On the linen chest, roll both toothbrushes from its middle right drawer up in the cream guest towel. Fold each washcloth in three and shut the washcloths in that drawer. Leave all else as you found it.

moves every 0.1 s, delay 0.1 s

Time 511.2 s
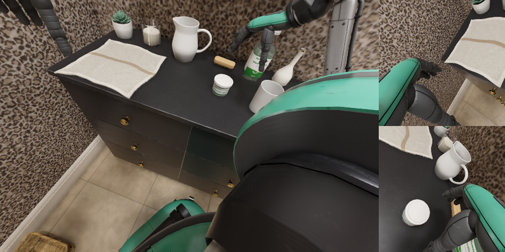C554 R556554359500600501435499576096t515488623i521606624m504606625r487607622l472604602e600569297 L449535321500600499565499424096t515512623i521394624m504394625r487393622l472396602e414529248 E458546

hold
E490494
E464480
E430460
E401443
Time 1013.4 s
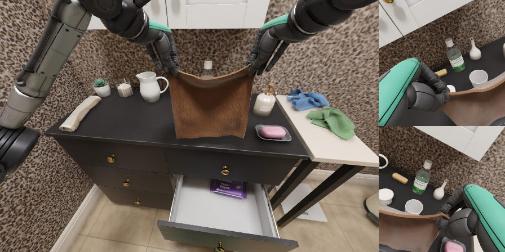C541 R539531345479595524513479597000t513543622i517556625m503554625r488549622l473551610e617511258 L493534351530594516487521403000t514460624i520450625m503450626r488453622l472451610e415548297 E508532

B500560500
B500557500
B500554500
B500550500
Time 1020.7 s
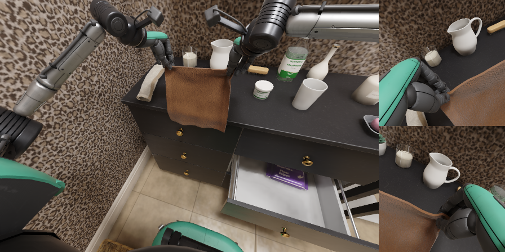C551 R529561360482596522529484595000t513543622i517556625m503554625r488549622l473551610e596515269 L484563375528596507468516406000t514460624i520450625m503450626r488453622l472451610e403556299 E518542

R506512516499500500500 L505511516500500500500
R506511516 L505512516499500500500
R506511516 L505512516499500501500
R506511515500500500500 L505512516
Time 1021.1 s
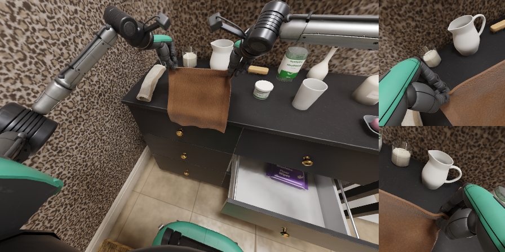C551 R532566367481596520529485595000t513543622i517556625m503554625r488549622l473551610e594519272 L486568382528596506469515406000t515460624i520450625m503450626r488453622l472451610e408558302 E518542

R506511515 L505511516
R505512515e491505507 L505512516
R505512515500501500500 L504512516
R505512515 L505512516
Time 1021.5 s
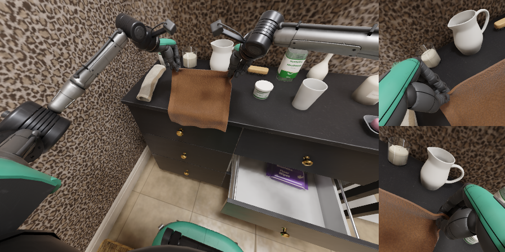C551 R534571374481596520529486595000t513543622i517556625m503554625r488549622l473551610e591522274 L488573389527596505468514406000t515460624i520450625m503450626r488453622l472451610e413560304 E518542

R506512515500500499500 L505512516500500501500
R506511515 L505512515
R505510514 L504511513501499501500
R504509511 L503509512
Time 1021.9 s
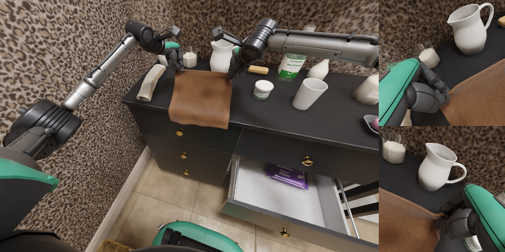C551 R536576380482596519529486595000t513543622i517556625m503554625r488549622l473551610e587525277 L491579395526596505468513406000t515460624i520450625m503450626r488453622l472451610e419561307 E518542

R503507508 L502508509
R502505506 L502505506
R501502503
hold
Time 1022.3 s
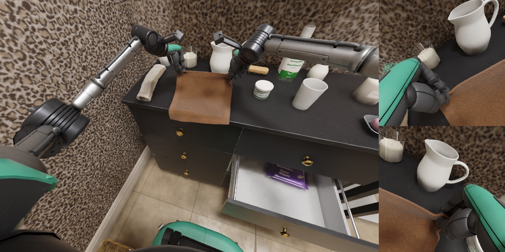C551 R537580384482596519529486595000t513543622i517556625m503554625r488549622l473551610e584528278 L492582400526596506469514406000t515460624i520450625m503450626r488453622l472451610e422561308 E518542

R501499499500500499500
hold
hold
R500500500
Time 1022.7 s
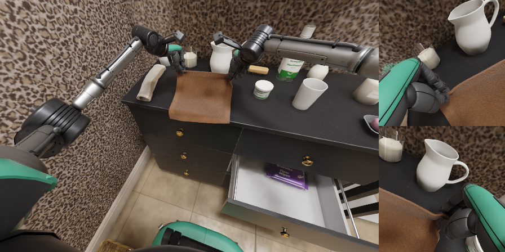C551 R537580385483597519529486595000t513543622i517556625m503554625r488549622l473551610e584528278 L492582400526596506469514406000t515460624i520450625m503450626r488453622l472451610e423561308 E518542

R500500500501500500500 L500500501
R501501501 L501500503
R501502501503500499500 L502500506501501500500
R501502500504500498500 L502500508502501500500
R500502498505500498500 L502500508502500500500
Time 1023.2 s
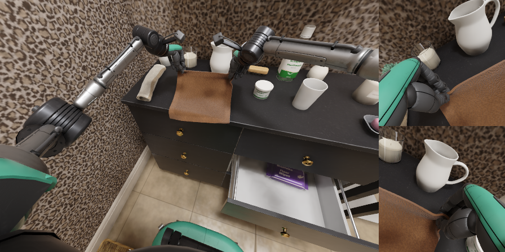C551 R537580385483596521529484594000t513543622i517556625m503554625r488549622l473551610e584528278 L492582401526596506469514406000t515460624i520450625m503450626r488453622l472451610e424561309 E518542

R499502497506500498500 L502500506503500499500
R498502495506499497500e506496496 L500500502504500499500
R498502493506499497500 L498501496506500499500
R498501492506499497500 L496500491507500499500
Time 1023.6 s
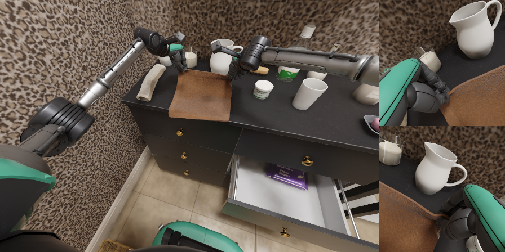C551 R537582384486595529528476593000t513543622i517556625m503554625r488549622l473551610e586528277 L493583404527596510468518407000t514460624i520450625m503450626r488453622l472451610e425562309 E518542

R498503492506500497500 L495501486507500499500
R498503493505500498500 L495500485507501499500
R498504492504500498500 L496501486506501499500
R498504491504499498500 L496501488506501498500e482502488
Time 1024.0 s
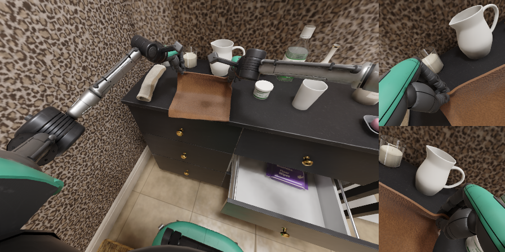C551 R536582382490592537526467591000t513543622i517556625m503554625r488549622l473551610e588529276 L492583399529594519469528409000t514460624i520450625m503450626r488453622l472451610e418565304 E518542

R497505491505499498500 L496503488505500498500
R497505491505500498500 L496504488505500499500
R497505491504500498500 L496505489505500499500
R498505491504500498500 L497506489505501499500
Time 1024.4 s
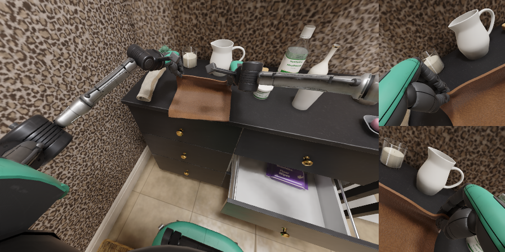C551 R535584379492590543525460588000t513543622i517556625m503554625r488549622l473551610e591530275 L490584395531591527469536412000t514460624i520450625m503450626r488453622l472451610e411566299 E518542

R498506491504499498500e504503498 L497507490505501499500
R498506492504500499500e502502499 L497506490505500499500
R498505492504500499500 L496506490505500499500
R497505492504500498500 L497506490505500499500
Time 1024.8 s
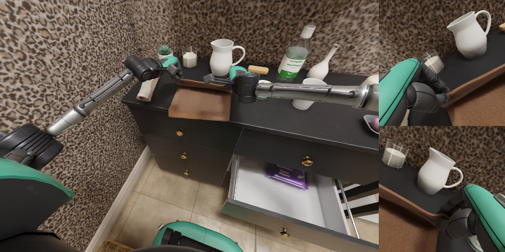C551 R534586375494587549523454586000t513543622i517556625m503554625r488549622l473551610e592532274 L489587391532589533469543415000t514460624i520450625m503450626r488453622l472451610e406568294 E518542

R498506492503500498500 L497507490505500499500
R497506493503500498500 L497507491504500499500
R498506493504500499500 L497508491504500499500
R497507493504499499500 L497508492504500499500
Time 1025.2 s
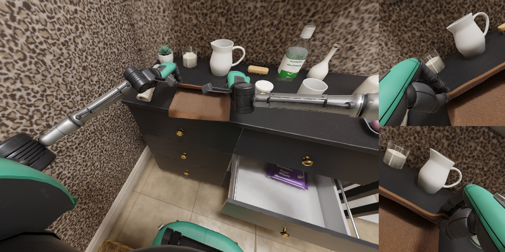C551 R533588373496585553523449583000t513543622i517556625m503554625r488549622l473551610e593534274 L488590387534586539470549418000t514460624i520450625m503450626r488453622l472451610e403570289 E518542

R498507493503499498500 L498509491505501499500
R498506493503500498500 L498508492505501499500
R498506493503500499500 L498508492504500499500
R498507493503500500500 L497508492504500499500
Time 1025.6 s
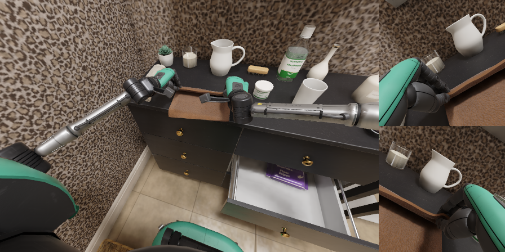C551 R532591370497582557521444580000t513543622i517556625m503554625r488549622l473551610e593537273 L487593384535582544470555422000t514460624i520450625m503450626r488453622l472451610e401573284 E518542

R499507494503500499500 L497509492504500499500
R499507494503500499500 L498509493503500499500
R498507495503499499500e499503500 L498508494503500499500
R499506496 L498507495
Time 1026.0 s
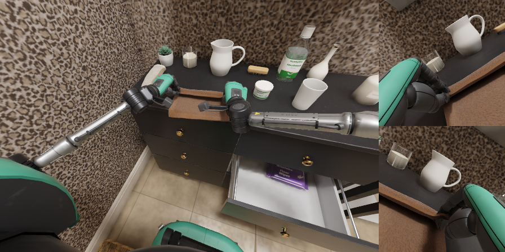C551 R532594368498579561520441578000t513543622i517556625m503554625r488549622l473551610e594540273 L486596381537579548471559425000t514460624i520450625m503450626r488453622l472451610e400576279 E518542

R499503497502500500500 L498505496502500499500
R500502498 L499503497
R500501499
hold
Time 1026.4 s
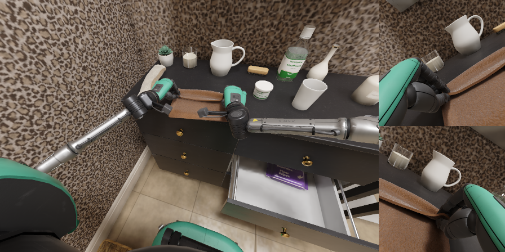C550 R531596366498578563520439576000t513543622i517556625m503554625r488549622l473551610e593541273 L485599379538578550472561426000t514460624i520450625m503450626r488453622l472451610e401579276 E518542

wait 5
L499499501
hold
hold
hold
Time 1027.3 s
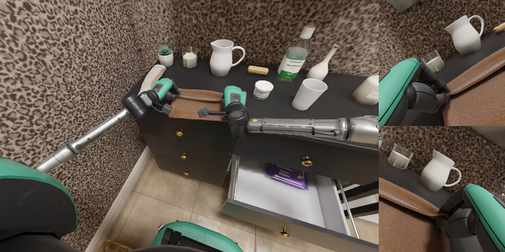C550 R531596366498578563520439576000t513543622i517556625m503554625r488549622l473551610e593541273 L485599379538578550472561426000t514460624i520450625m503450626r488453622l472451610e401579276 E518542

L499500497
R500500499 L498500495
L498500494
R500500498 L498500494
L498500495
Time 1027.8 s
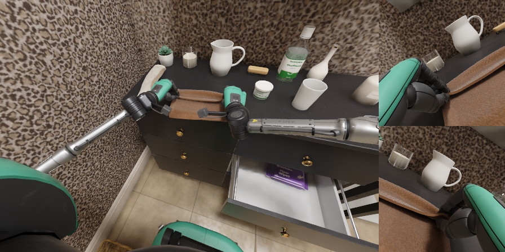C550 R531596366498578563520439576000t513543622i517556625m503554625r488549622l473551610e593541273 L485599378538578550472561426000t514460624i520450625m503450626r488453622l472451610e400579275 E518542

R500500499 L498500495
R500500499
hold
hold
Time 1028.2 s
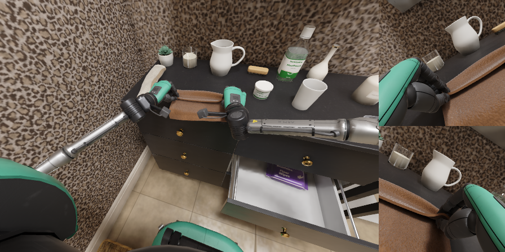C550 R531596366498578563520439576000t513543622i517556625m503554625r488549622l473551610e593541273 L484599376538578550472562426000t514460624i520450625m503450626r488453622l472451610e399579273 E518542

hold
R501499501500500499500t505523489i503483493m501493497r500501500l500501500 L500499501t504472486i499517492m501509495r500499500l500499500
R501498502t504511495i503489496m501497498r500504500l499504500 L501498502t502482493i500509496m501504497r500497500l500496500
R501497503t502495501i502502499m501505500r500510500l500507500 L501497503t501500499i501495500m501494499r500489500l500490500
R501496504t500494502i501502500m501504501r500507500l499508500 L501497503t501500500i500497500m501497499r500493500l500494500
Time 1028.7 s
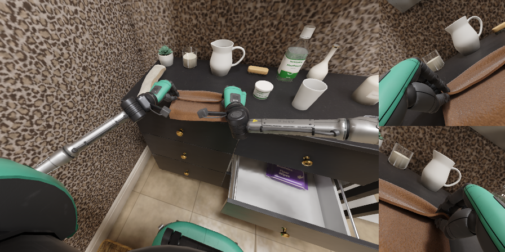C550 R531596366499578563519438576000t515542623i520556626m503554625r488551622l472553609e593541273 L484599376538578550472561426000t515460624i521449626m503449626r488451622l472449609e399579274 E518542

R501496504t500487502i501507500m500510501r500510500l500511500 L501496503t500507500i499489500m501492499r500493500l500491500
R500496503t500491501i501504500m500504500r500504500l500505500 L501496503t501504501i499495499m501496500l500497500
R499496499t500491500i500507500m500507500r500508500l501507500 L500496500t501509500i500492499m500492500r500493500l500494500
R498496496t500499500i500501500m500501500r500502500l500502500 L499497496t500503500i500499500m500498500r500496500
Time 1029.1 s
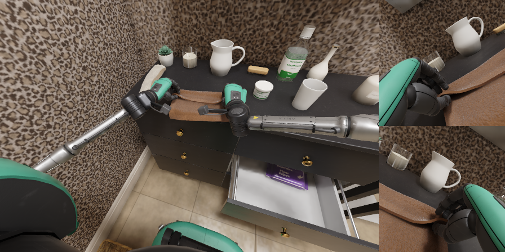C550 R532595368499578563519438576016t515531625i521562625m504562625r487561622l472563610e593540273 L485597378538578550472561426010t515465624i521440625m504441625r488443622l472440609e399578275 E518542

R497495492t500495500i500506500m500505500r500507500l500507500 L499496492t500507500i500494500m500494500r500492500l501493500e493495497
R497495489t500499500i500502500m500502500r500503500l500503500 L498494490t500502500i500498500m500497500r500496500l500496500e492494496
R496495487501500500500t500494500i500506500m500506500r500507500l500507500 L497495488501501500500t500507500i500493500m500492500r500492500l500492500
R495495485t500499500i500502500m500502500r500502500l500502500e503496498 L496495486t500502500i500498500m500498500r500498500l500497500
